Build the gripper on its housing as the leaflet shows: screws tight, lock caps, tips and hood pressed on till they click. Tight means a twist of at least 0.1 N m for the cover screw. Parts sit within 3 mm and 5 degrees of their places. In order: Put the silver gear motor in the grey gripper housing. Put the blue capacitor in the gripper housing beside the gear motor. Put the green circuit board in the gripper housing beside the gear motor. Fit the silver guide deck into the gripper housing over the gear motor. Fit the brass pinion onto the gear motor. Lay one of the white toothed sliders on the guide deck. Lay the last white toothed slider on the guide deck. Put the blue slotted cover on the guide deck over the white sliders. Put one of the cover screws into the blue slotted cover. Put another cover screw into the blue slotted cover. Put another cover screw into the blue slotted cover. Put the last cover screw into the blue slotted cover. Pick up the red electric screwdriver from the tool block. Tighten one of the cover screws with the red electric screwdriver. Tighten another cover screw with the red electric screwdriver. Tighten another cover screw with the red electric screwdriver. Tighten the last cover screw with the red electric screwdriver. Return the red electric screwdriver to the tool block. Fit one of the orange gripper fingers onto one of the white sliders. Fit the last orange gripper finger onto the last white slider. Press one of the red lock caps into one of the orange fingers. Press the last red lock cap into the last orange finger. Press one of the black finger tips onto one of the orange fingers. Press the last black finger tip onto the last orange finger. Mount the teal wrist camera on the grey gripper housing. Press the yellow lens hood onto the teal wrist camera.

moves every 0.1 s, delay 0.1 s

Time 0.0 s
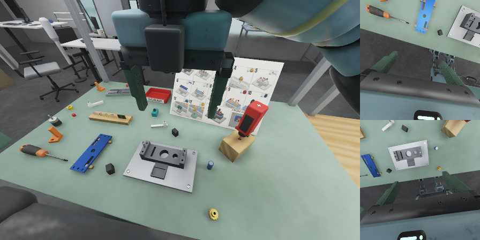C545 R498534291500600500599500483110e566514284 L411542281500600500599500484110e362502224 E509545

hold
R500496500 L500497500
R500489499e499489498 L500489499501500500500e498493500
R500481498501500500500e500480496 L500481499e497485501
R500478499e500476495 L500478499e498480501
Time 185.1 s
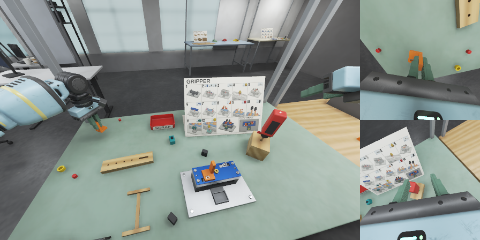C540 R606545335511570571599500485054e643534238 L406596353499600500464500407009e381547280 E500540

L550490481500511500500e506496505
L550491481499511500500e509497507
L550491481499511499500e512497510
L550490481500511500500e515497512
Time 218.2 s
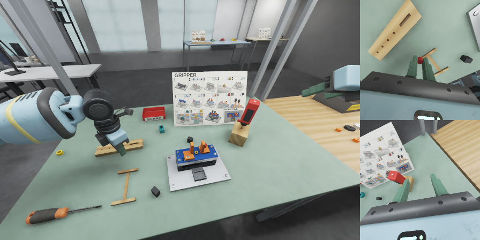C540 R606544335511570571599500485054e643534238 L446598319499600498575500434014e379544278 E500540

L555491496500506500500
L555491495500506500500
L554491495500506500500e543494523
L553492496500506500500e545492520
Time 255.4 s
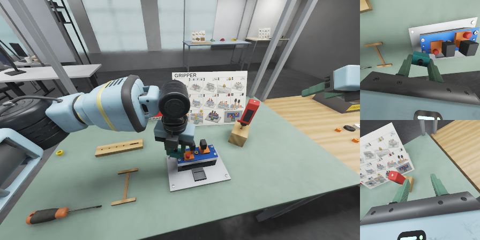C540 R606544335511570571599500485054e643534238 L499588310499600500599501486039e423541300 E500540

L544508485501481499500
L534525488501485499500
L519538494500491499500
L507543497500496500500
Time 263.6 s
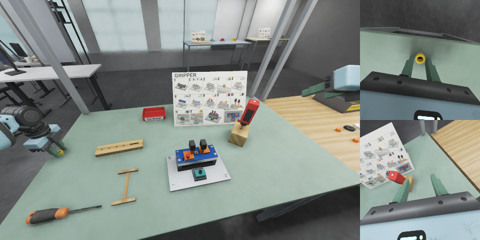C540 R606544335511570571599500485054e643534238 L361619333500600500493500600024e364552257 E500540

hold
L500498500
L500488499
L500478499
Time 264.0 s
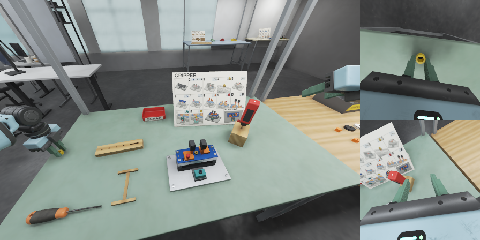C540 R606544335511570571599500485054e643534238 L362618333500600499493501600023e364552257 E500540

L500474500
L500477500
L500486500
hold
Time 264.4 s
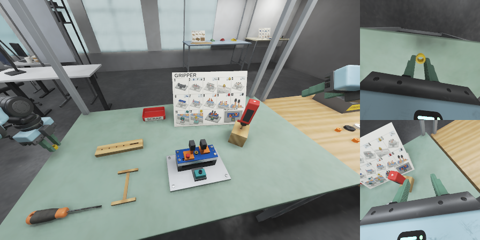C540 R606544335511570571599500485054e643534238 L361607333500600500493500600023e363550256 E500540

hold
hold
L512499498500504500500e499496498
L526497495500507500500e498495497
L537495492500510500500
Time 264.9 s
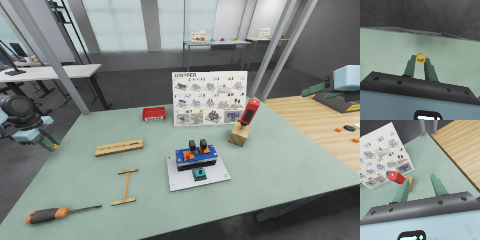C540 R606544335511570571599500485054e643534238 L364607333500600499495501600023e363549256 E500540

L545495490500512500500
L550493490500513500500
L551493490500514499500
L550494490499514499500
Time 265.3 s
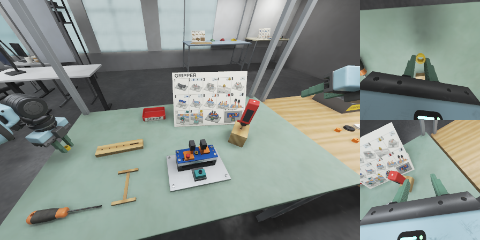C540 R606544335511570571599500485054e643534238 L382605329499600500513500599023e362548255 E500540

L551493491499514499500e506497512
L552492491500513499500e507495514
L552491490500513500500
L552492489499514500500
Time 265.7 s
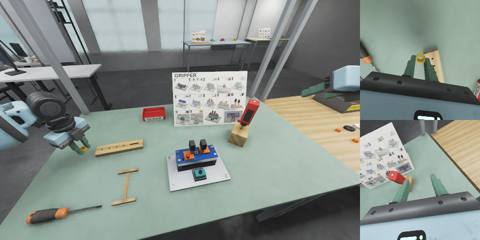C540 R606544335511570571599500485054e643534238 L405601324500600500533500594023e364547259 E500540

L551493490499514500500
L551495491500513499500
L551495492500513499500e520498525
L551494491500514500500e523496527
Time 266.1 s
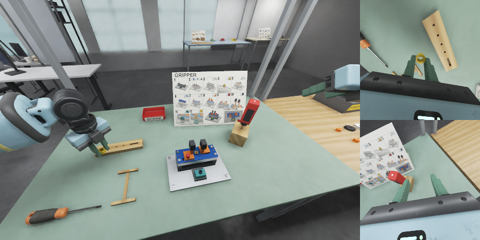C540 R606544335511570571599500485054e643534238 L427598320499600500552500586023e370547268 E500540

L552494490500514500500e528497529
L551495491499513500500e529498528
L551493493500513499500
L551493491500514499500
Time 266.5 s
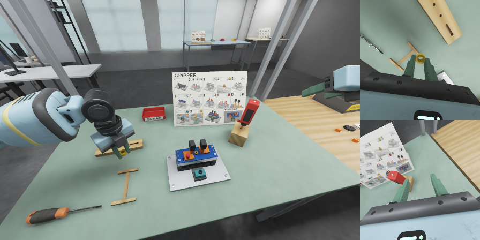C540 R606544335511570571599500485054e643534238 L450596316499600500568501573023e382546281 E500540

L551493489500514500500
L551493489500513500500
L551493490500513499500e542494521
L550494491500514499500e543493518
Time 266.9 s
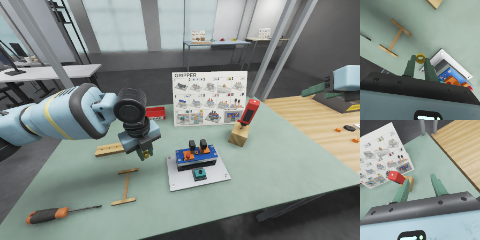C540 R606544335511570571599500485054e643534238 L473593311499600500582501557023e399545292 E500540

L549494491500514500500e545495516
L550494490500513500500e546496513
L551494489500513499500e548496510
L551495490500514499500e548496507
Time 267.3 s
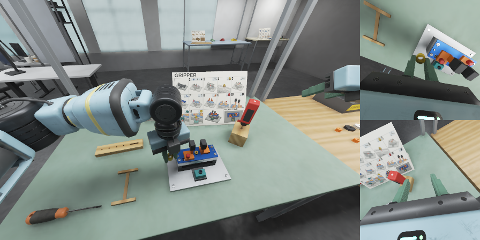C540 R606544335511570571599500485054e643534238 L495590307499600499592501539023e419542299 E500540

L547502491500513500500e546500504
L539517494500510500500e537508501
L528531496500507499500e526516500
L514533498
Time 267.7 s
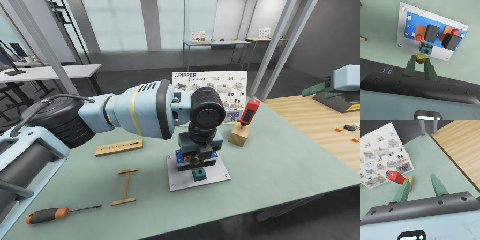C540 R606544335511570571599500485054e642534238 L515592303499600499598501521023e438543301 E500540

L503527500
L499514501
hold
hold
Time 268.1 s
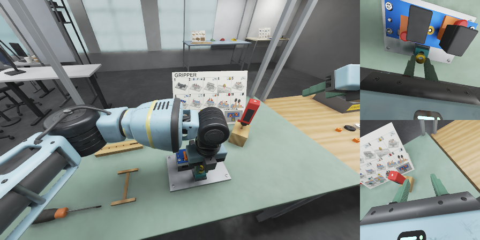C540 R606543335511570571599500485054e643534238 L519603303500600499598500518023e442549301 E500540

hold
L501501501
L502503502
L502504501
L501505500
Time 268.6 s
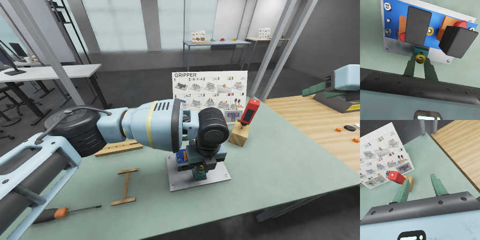C540 R606544335511570571599500485054e643534238 L519603303500600499598500518023e442549301 E500540

L500506500501500500500
L499505500
L500503499
L500501500
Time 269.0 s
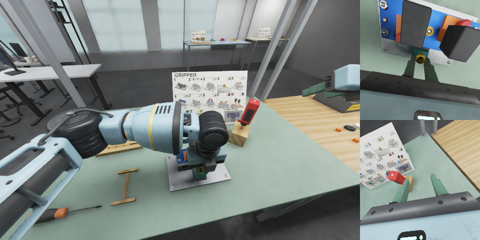C540 R606544335511570571599500485054e643534238 L519605303500600500598500518023e442550300 E500540

hold
hold
L500503501
L501506501
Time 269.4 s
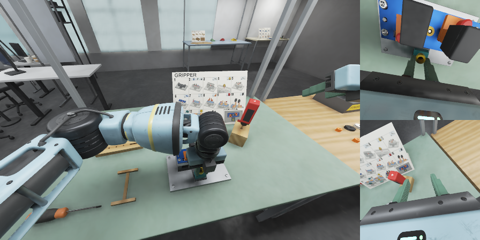C540 R606544335511570571599500485054e643534238 L519606303500600500598500518023e442550300 E500540

L501508501
L500507501
L500507501
hold
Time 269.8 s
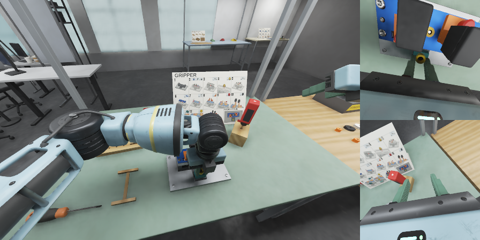C540 R606544335511570571599500485054e643534239 L519607304500600500598500518023e443551301 E500540

L500504501
L501502501500500500515
L501501501
L500500500500500500492
L500497499
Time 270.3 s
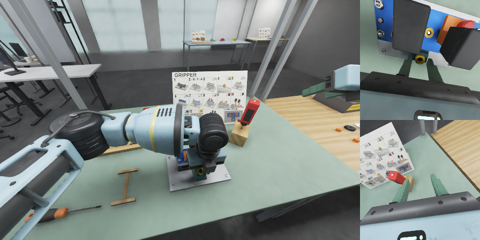C540 R606544335511570571599500485054e643534238 L519608304499600500598501518038e443551300 E500540

L500496499
hold
hold
hold
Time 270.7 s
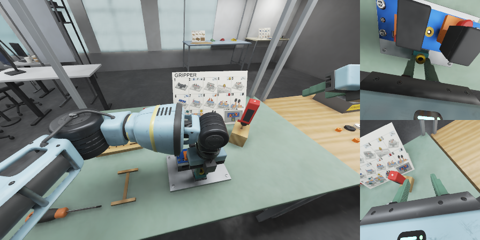C540 R606544335511570571599500485054e643534238 L519607303499600500598501518024e443551300 E500540

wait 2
L500501500
L500503500
hold
L500501500500500500507
hold
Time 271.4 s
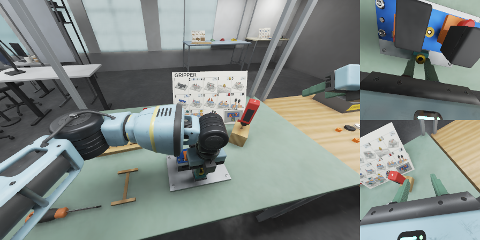C540 R606544335511570571599500485054e643534238 L519607303499600500598501518025e443551300 E500540

hold
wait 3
L500486500
L497473501e497482501
L482468505503500501500
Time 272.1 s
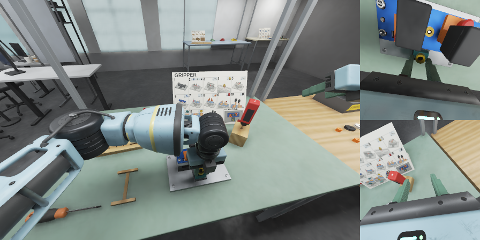C540 R606544335511570571599500485054e643534238 L519605303499600500598501518031e443550300 E500540

L466470508506501501500
L455473511508501501500
L450477513509500502500
L448477513509500502500
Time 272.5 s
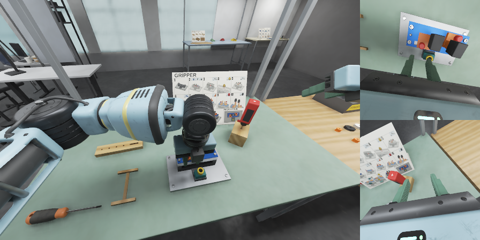C540 R606544335511570571599500485054e643534238 L507592307498600508598500517031e430542301 E500540

L448477512509500502500e451483488
L449478512509501502500e454484485
L449479512509501502500e456488482
L449480511509500502500e456491479
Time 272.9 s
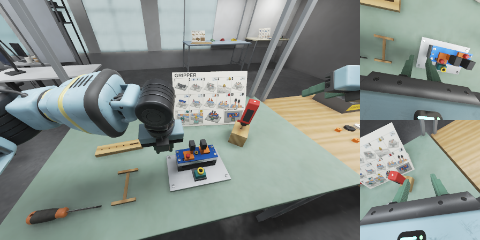C540 R606544335511570571599500485054e643534238 L484582312496597522599500517031e409535296 E500540

L451480511508500502500e459492477
L451480511508500502500e460494474
L452479511509500502500e460495471
L451478512509500502500e461496468
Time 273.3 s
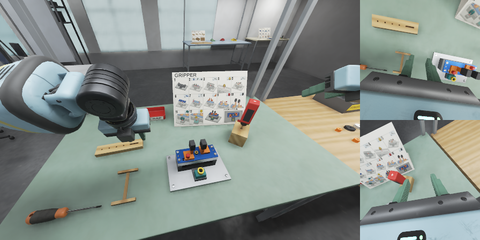C540 R606544335511570571599500485054e643534238 L462573317494593535599500517031e390532285 E500540

L450480511509501502500e465499466
L450478512509501502500e466501463
L450479512509500502500e469503463
L450478513509500502500
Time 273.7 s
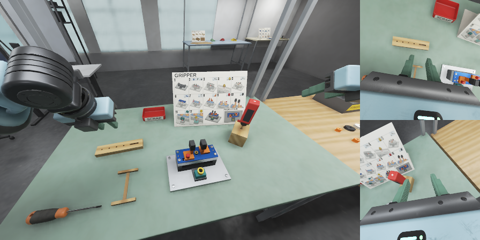C540 R606544335511570571599500485054e643534238 L440564322492587548599500515031e373531270 E500540

L451478512509500502500
L451476512509500501500
L451476512509500501500
L451478512509500502500
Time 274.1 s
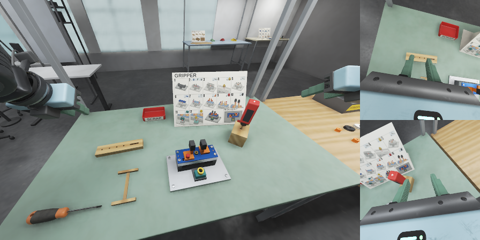C540 R606544335511570571599500485054e643534238 L418554328491580559599500515031e362534254 E500540

L452479511509500502500
L460483509508500501500
L471488506506500501500
L485494503
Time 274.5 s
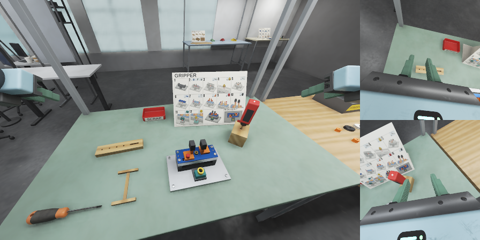C540 R606544335511570571599500485054e643534238 L398545333490572569599500515031e357537242 E500540

L496498501
hold
hold
hold
